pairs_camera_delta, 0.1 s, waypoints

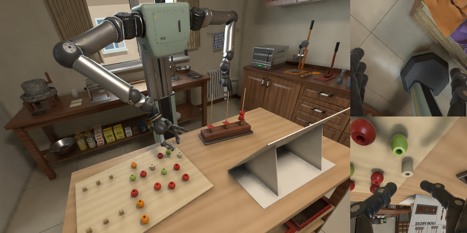R -4 138 788, 55 82 15, 52 -47 72, 36, tips 0 -28 145, 23 101 131, 0 26 147, -23 103 129. L 427 -170 1306, 20 91 38, -45 42 -78, 126, tips 0 76 145, 23 -74 147, 0 -74 147, -23 -74 147. Base. Camera 1431, -9 -86 -50

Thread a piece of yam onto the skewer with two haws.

R: position x=+10 y=+9 z=-1 rotation rx=-0.1 ry=-0.3 rz=+0.3 grip=+1 thumb thumb_x=+0 thumb_y=+0 thumb_z=+0 index index_x=+0 index_y=+2 index_z=-2 middle middle_x=+0 middle_y=+0 middle_z=+0 ring ring_x=+0 ring_y=+0 ring_z=+0 | L: position x=+0 y=+0 z=+0 | base forward=+0 left=+0 turn_left=+0.0
